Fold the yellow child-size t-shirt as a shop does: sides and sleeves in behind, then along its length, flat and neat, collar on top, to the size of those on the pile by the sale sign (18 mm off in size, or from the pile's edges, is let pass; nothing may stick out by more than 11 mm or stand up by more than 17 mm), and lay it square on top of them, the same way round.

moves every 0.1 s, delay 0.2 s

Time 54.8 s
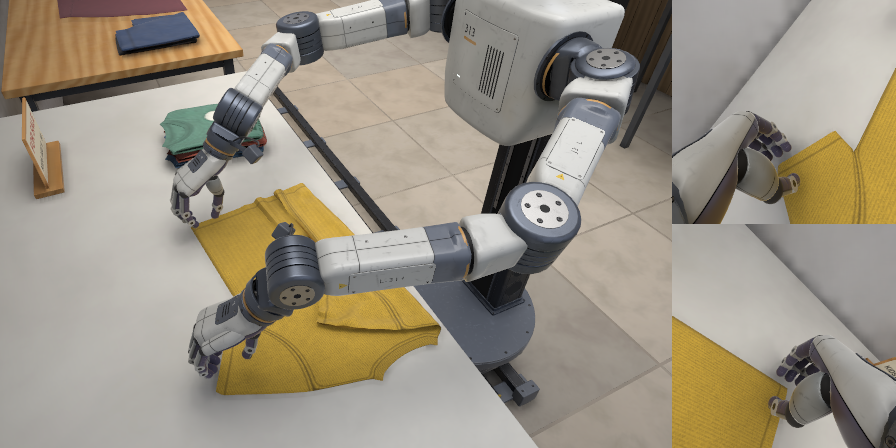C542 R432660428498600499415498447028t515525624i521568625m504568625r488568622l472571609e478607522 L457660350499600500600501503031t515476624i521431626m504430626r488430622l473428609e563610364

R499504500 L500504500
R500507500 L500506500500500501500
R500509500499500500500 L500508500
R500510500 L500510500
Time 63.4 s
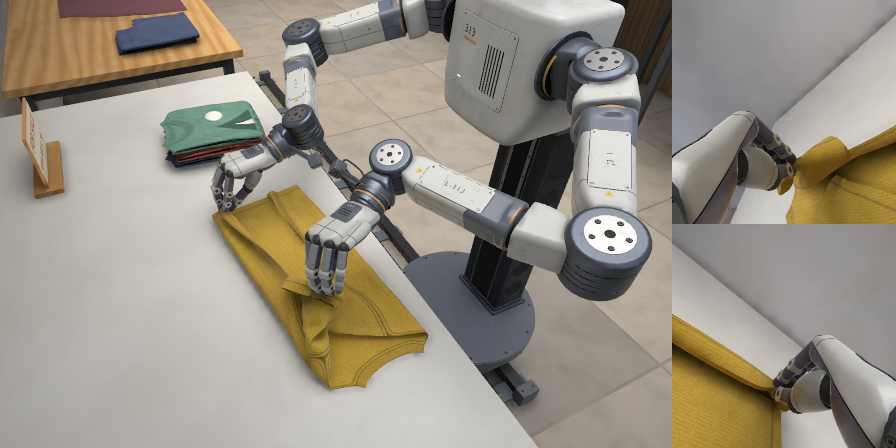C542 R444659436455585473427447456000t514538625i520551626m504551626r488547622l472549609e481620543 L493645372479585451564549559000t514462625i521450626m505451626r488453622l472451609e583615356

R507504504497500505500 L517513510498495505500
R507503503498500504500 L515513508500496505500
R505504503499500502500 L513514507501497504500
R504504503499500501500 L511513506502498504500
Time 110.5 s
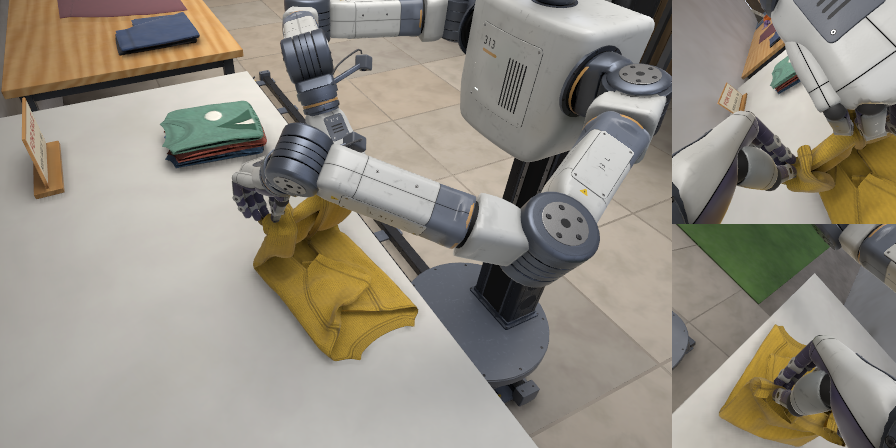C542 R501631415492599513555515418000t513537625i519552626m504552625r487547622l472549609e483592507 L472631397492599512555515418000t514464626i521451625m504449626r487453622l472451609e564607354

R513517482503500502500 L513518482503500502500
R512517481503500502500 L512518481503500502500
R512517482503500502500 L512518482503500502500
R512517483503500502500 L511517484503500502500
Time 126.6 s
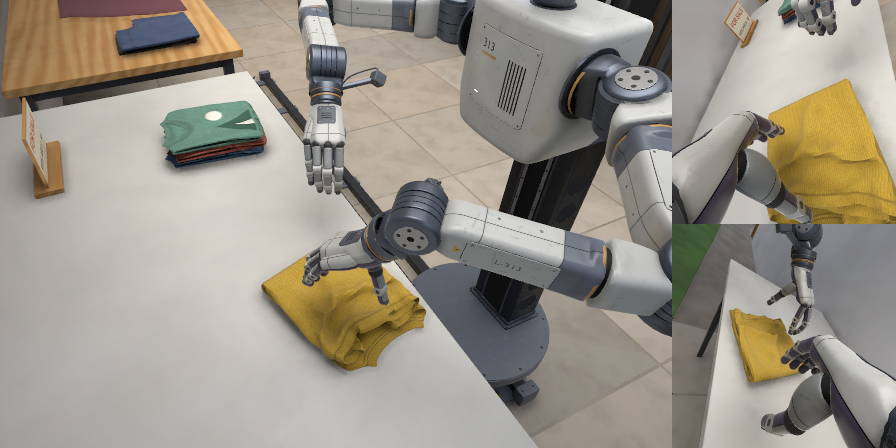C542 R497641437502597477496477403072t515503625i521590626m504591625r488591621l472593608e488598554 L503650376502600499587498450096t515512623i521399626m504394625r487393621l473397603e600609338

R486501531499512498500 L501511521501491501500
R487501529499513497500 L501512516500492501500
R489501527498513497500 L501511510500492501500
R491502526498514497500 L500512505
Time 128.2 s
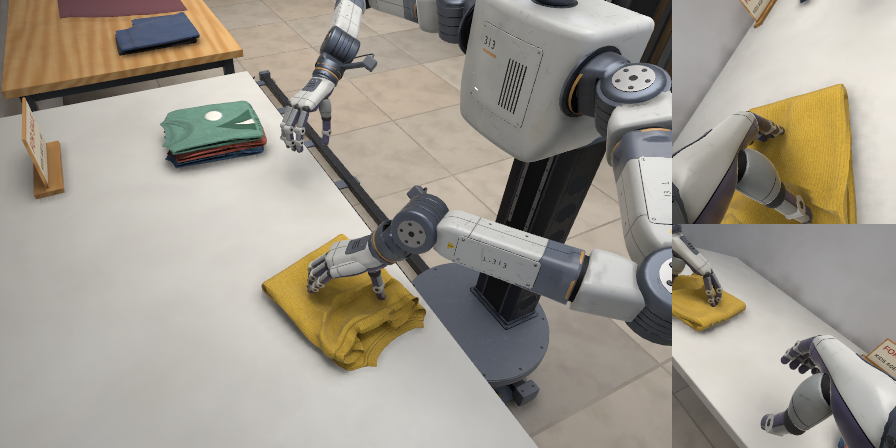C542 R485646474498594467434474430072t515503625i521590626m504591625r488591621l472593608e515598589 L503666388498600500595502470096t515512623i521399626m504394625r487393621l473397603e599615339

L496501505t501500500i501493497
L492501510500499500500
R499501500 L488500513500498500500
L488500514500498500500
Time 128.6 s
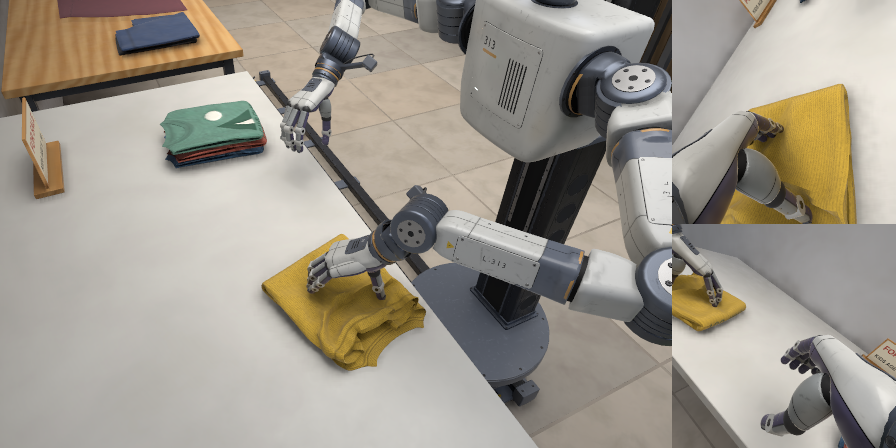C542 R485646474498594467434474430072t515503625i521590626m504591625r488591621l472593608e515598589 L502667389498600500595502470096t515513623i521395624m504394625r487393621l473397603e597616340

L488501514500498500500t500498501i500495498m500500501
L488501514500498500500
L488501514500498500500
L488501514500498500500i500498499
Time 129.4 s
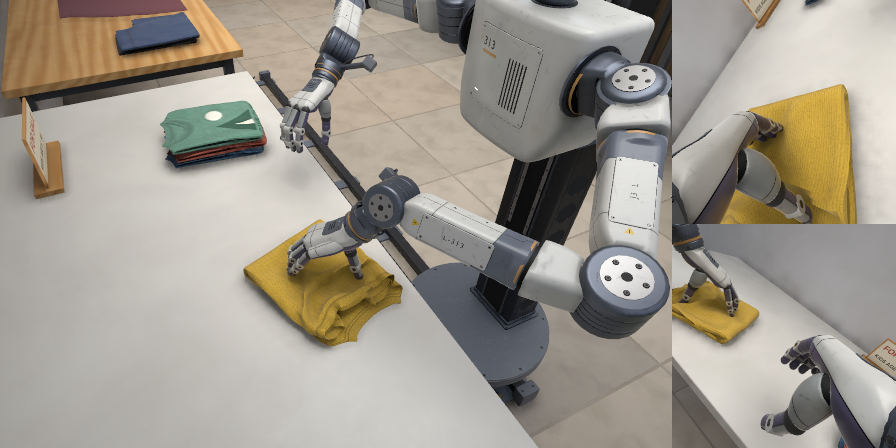C542 R485646474498594467434474429072t515503625i521590626m504591625r488591621l472593608e515599589 L493667400498600500597502476096t515512623i521395624m504394626r487393621l473397603e585620345

L489501513500494500500i500496499
L488501513500494500500
L488500512500494500500t501499500i500496498
L490500512500494500500i500498499m500499500
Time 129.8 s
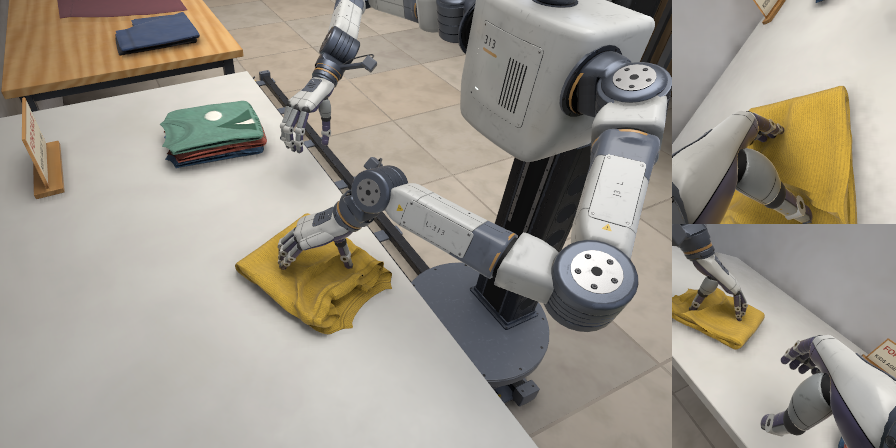C542 R485647474498594467434474429072t515503625i521590626m504591625r488591621l472593608e515598589 L488667406498600500599502485096t515512623i521397625m504394625r487393621l473397603e578621349

L491500511500494500500i500499500
L491501510500493501500i500501501
L491501509500492500500
L491500509500492500500
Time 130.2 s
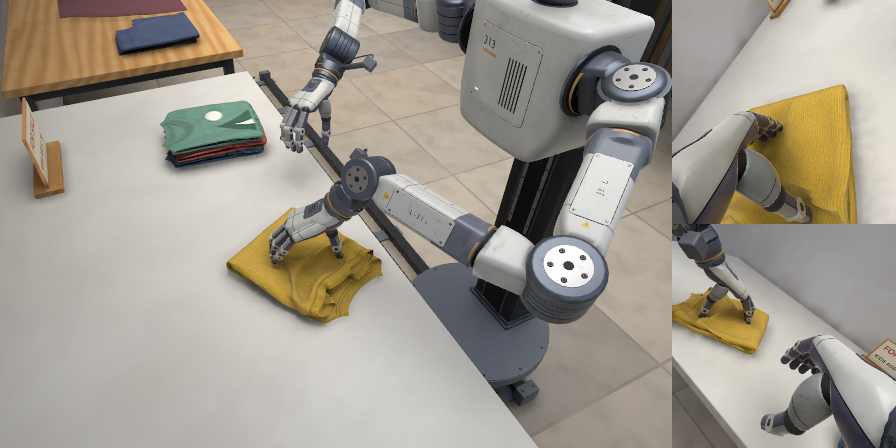C542 R485646474498594467434474429072t515503625i521590626m504591625r488591621l472593608e515598589 L484667411498600500600502495096t515512623i521392623m504393625r487393621l473397603e570624354

L492500509500491500500t501499500
L493501508500491500500
L493501507500491500500t501498500
L493501506500491500500
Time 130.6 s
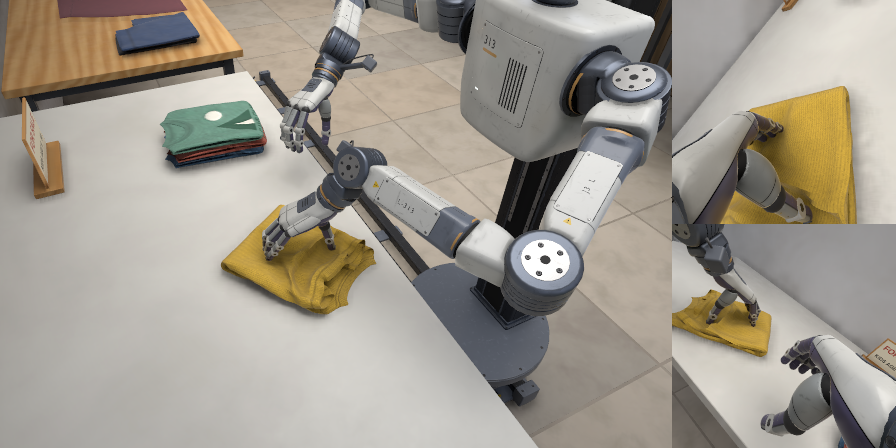C542 R485646474498594467434474429072t515503625i521590626m504591625r488591621l472593608e515598589 L480667414498600500600502506096t515512623i521395624m504393625r487393621l473397603e566625358

L494501506500491500500t501497501
L494501506500492500500t501497501e490499509
L495501505499492500500
L495500504499493500500t501498500m500501500
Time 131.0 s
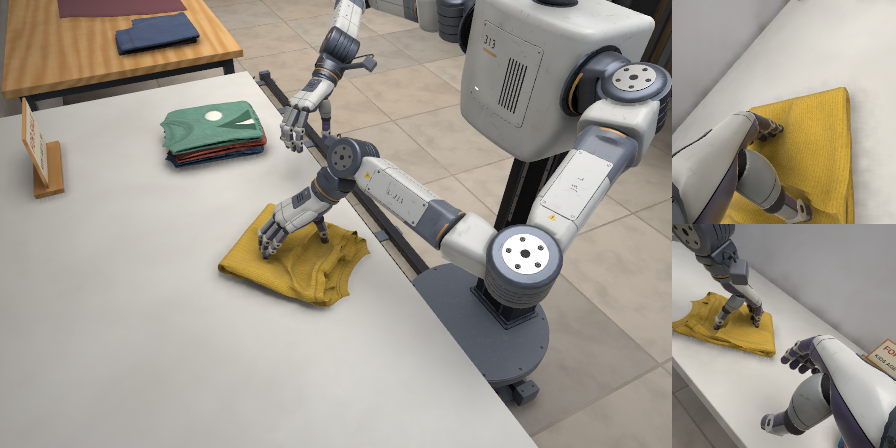C542 R485646474498594467434474429072t515503625i521590626m504591625r488591621l472593608e515598589 L478667417498600500598502520096t515510623i521395624m504393625r487393621l473397603e561626363

L496501504500493500500
L496501503500494500500
L498501502500496500500
hold
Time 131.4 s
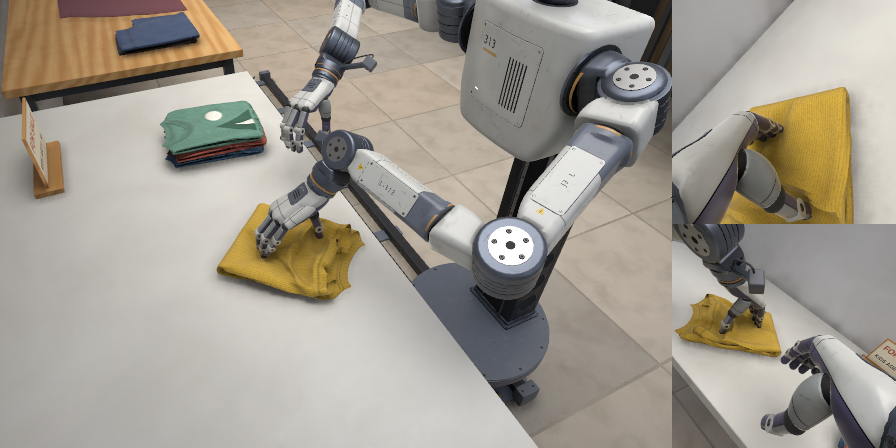C542 R485647474498594467434474430072t515503625i521590626m504591625r488591621l472593608e515598589 L476667419498600499596502529096t516509623i521395624m504394625r487393621l473397603e558626366

Lm499500501
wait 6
Li501498499m500500499
hold
hold
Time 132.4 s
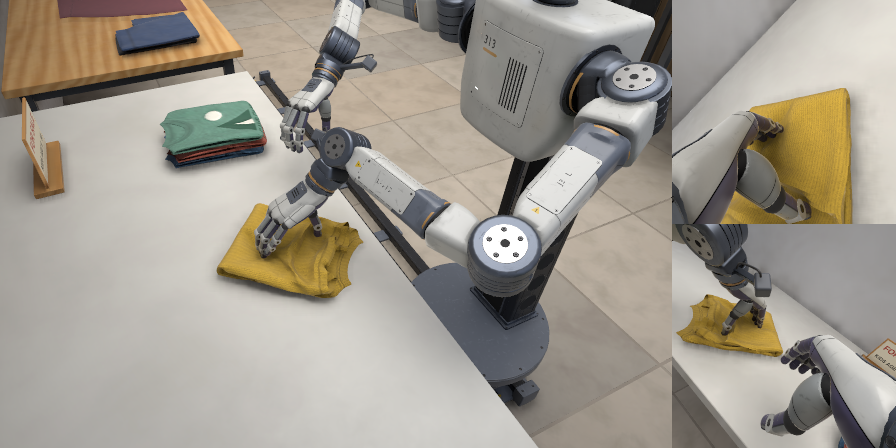C542 R485646474498594467434474430072t515503625i521590626m504591625r488591621l472593608e515598589 L475667419498600499595502532096t516509623i521395624m504394626r487393621l473397603e557626367

hold
Li500496499
Lm501500500
Li500496498
Li500499500
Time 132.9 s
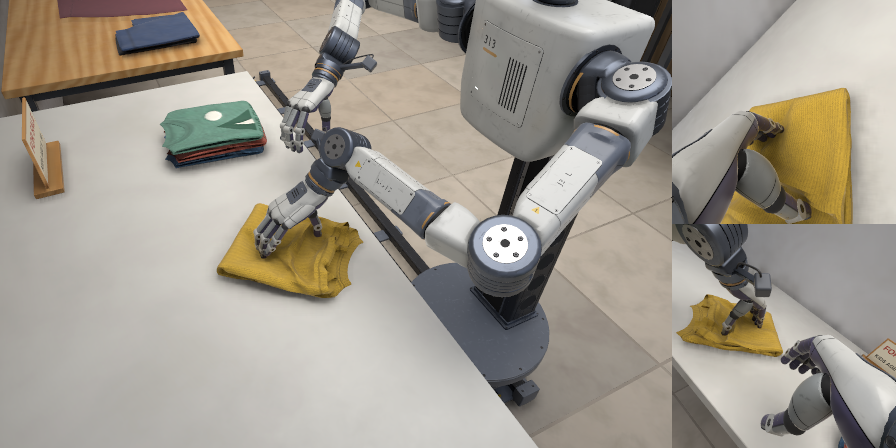C542 R485646474498594467434474430072t515503625i521590626m504591625r488591621l472593608e515598589 L475667419498600499595502532096t516509623i521394624m504394625r487393621l473397603e557626367

Li500501500
hold
Li500501501m500500501
hold
Lm499500501
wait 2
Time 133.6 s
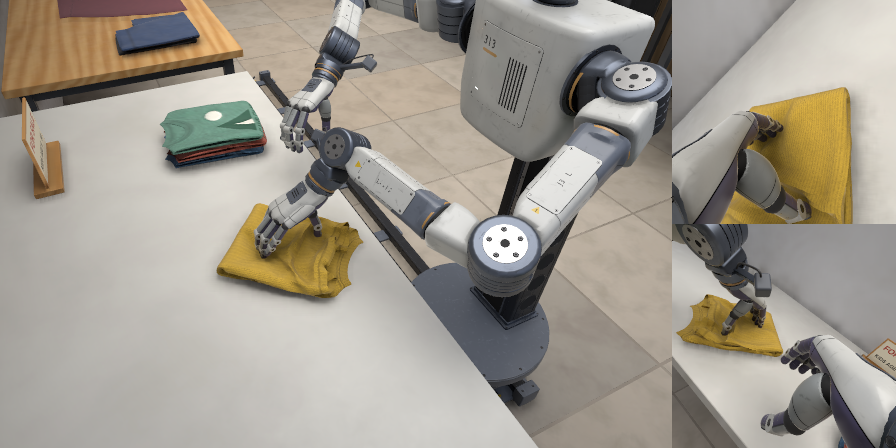C542 R485646474498594467434474430072t515503625i521590626m504591625r488591621l472593608e515598589 L475667419498600499595502532096t516509623i521393624m504393626r487393621l473397603e557626367

hold
Lm500500499
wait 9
Lm500500501
hold
hold
hold
hold
hold
hold
hold
Lm500501499
hold
hold
Lt500499500
hold
hold
Lt500499501m500500501
hold
hold
Lt501499500
hold
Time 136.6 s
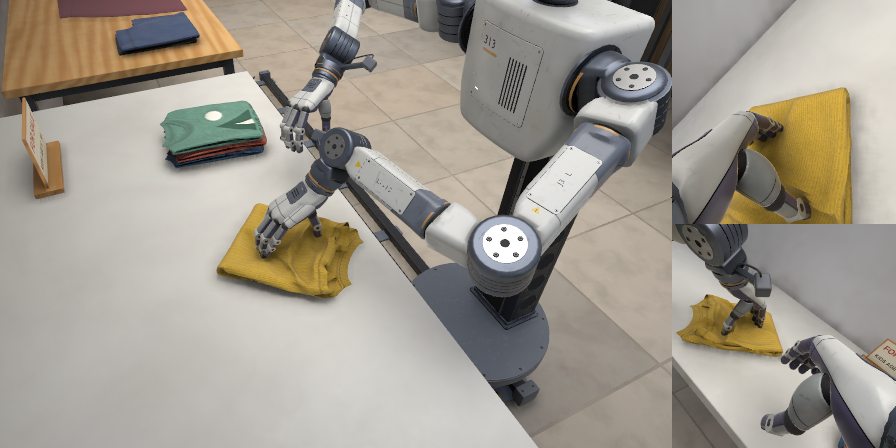C542 R485646474498594467434474430072t515503625i521590626m504591625r488591621l472593608e515598589 L475667419498600499595502532096t515508623i521394624m504394626r487393621l473397603e557626367

hold
Lt501500500
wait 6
L499501501500498500500m501500499
L499501502500495500500
L499501502500494500500
L499500502500494500500
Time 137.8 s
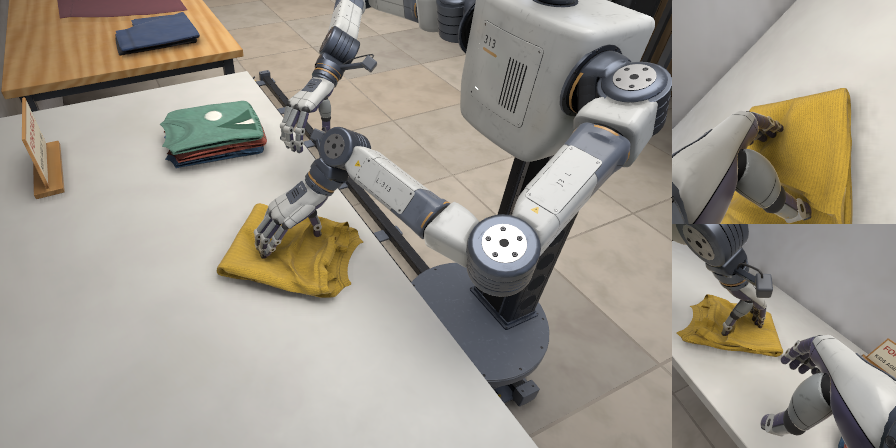C542 R485646474498594467434474430072t515503625i521590626m504591625r488591621l472593608e515598589 L475667420498600499594502535096t515509623i521394624m505394625r487393621l473397603e557627368

L499500502500493500500m499500500
L499501502500492500500m499500501
L499501502500492500500
L499500502500492500500
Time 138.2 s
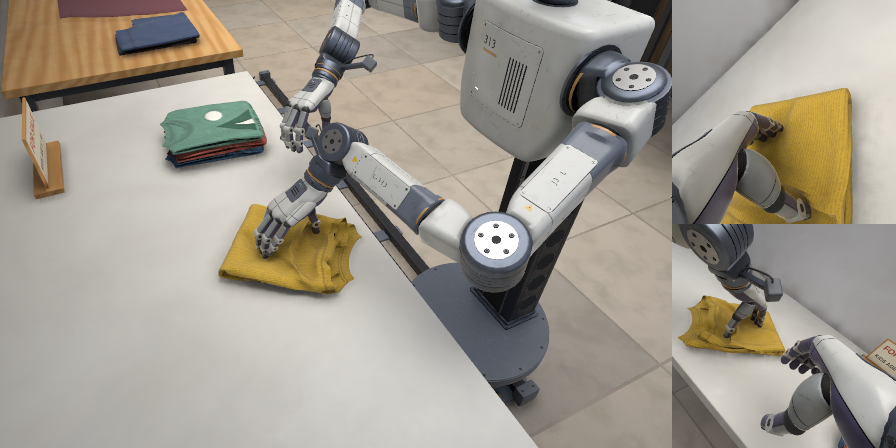C542 R485646474498594467434474430072t515503625i521590626m504591625r488591621l472593608e515598589 L475667420498600499590502543096t515509623i521394624m505393625r487393621l473397603e555627370

L499501502500492500500
L499501502500491500500
L500501502500491500500
L500500502500491500500
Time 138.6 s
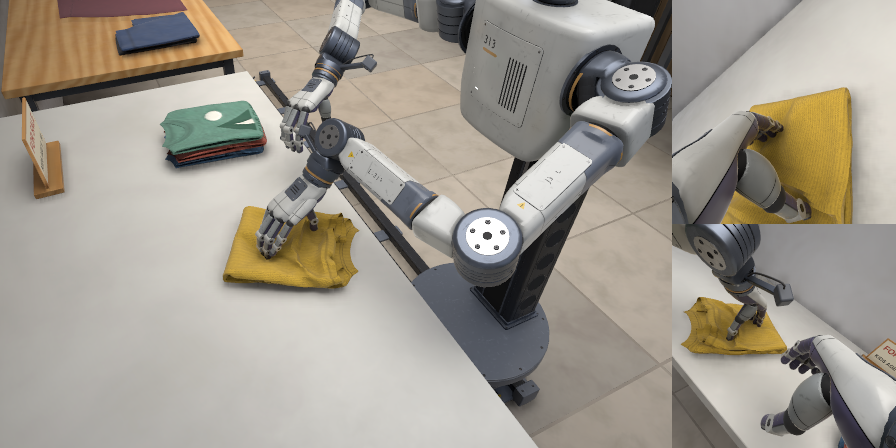C542 R485646474498594467434474430072t515503625i521590626m504591625r488591621l472593608e515598589 L474667421498600499584502555096t515509623i521394624m504393625r487393621l473397603e553628374

L500500503500491500500
L500501502500491500500m499501500
L501501502499492500500e494499507
L502501503499492500500
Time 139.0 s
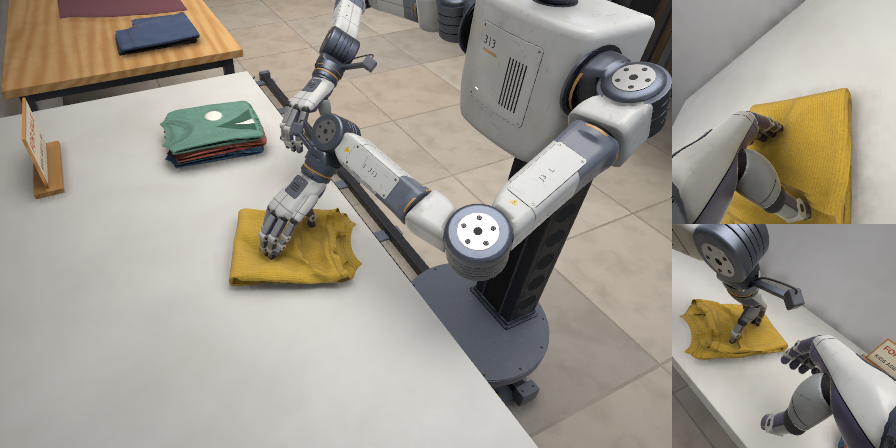C542 R485646474498594467434474430072t515503625i521590626m504591625r488591621l472593608e515598589 L475667422498600499576502565096t515509623i521394624m504393625r487393621l473397603e551629378

L503500503500492500500
L503500503500492500500
L504501504500492500500
L505501504500492500500
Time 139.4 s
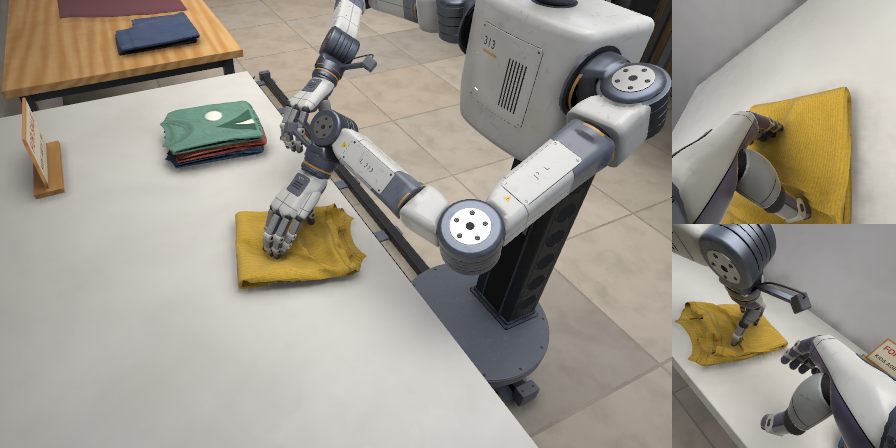C542 R485646474498594467434474430072t515503625i521590626m504591625r488591621l472593608e515599589 L476667423498600498569502573096t516509623i521394624m504394625r487393621l473397603e549629380

L506501504500493500500
L507501504500493500500m500501500
L508501504500494500500t501500500e498499503
L508501504500496499500e497495501
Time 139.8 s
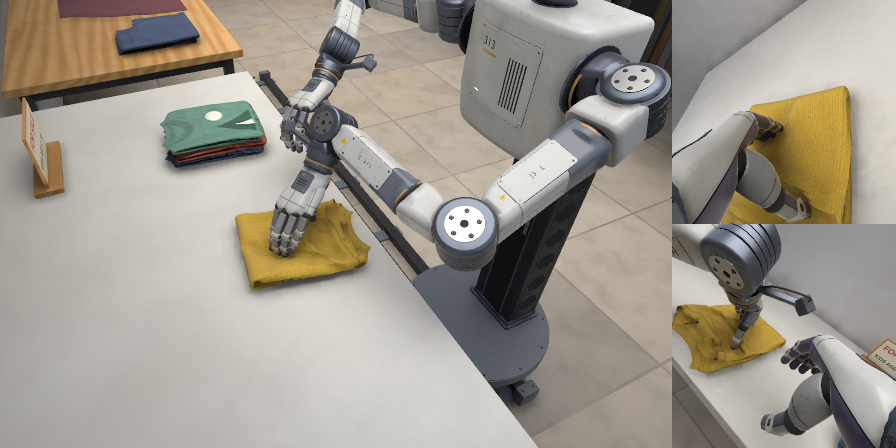C542 R485646474498594467434474430072t515503625i521590626m504591625r488591621l472593608e515598589 L478667425498600498559503580096t516508623i521394624m504394625r487393621l473397603e548631384

L508500504500497499500e498495499
R500500500 L509501505500498500500e498496499
L510501505500498500500e499496498
L511500505500498500500e499496499
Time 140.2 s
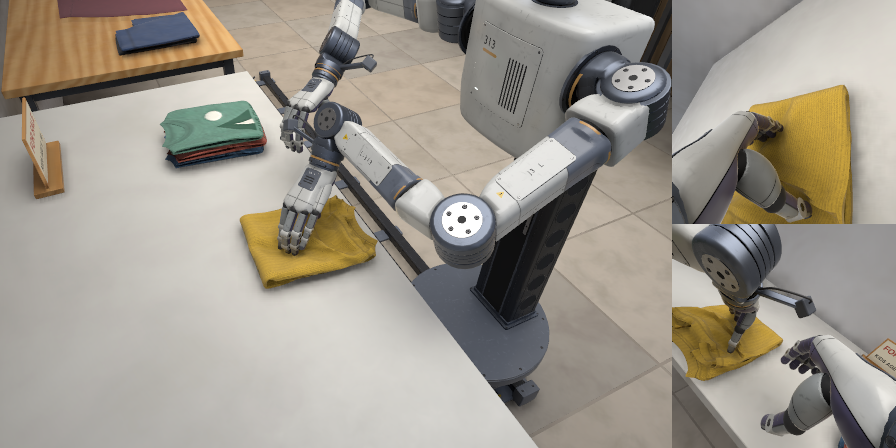C542 R485647474498594467434474430072t515503625i521590626m504591625r488591621l472593608e515598589 L481667426499600498555502583096t517508623i521394624m504394625r487393621l473397603e547630384

L511500505500498500500t499500500e500499500
L511501506e500502501
L511501506500499499500m501500500e499499500
L510501505e498495499
